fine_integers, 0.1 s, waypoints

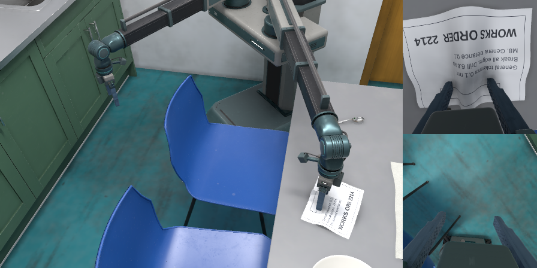R 813 30 742, 0 0 -100, 0 -100 0, 80. L 424 898 743, -1 2 -100, 85 53 0, 57. Camera 1038 1354 1756, -30 -64 -71, -87 49 -7
81288,3018,74201,-31409,0,16,8000,42392,89757,74305,-15229,-27291,-163,5686

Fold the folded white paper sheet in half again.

81358,3155,74070,-31423,4,16,8000,42538,89773,74340,-14817,-26554,-848,5612
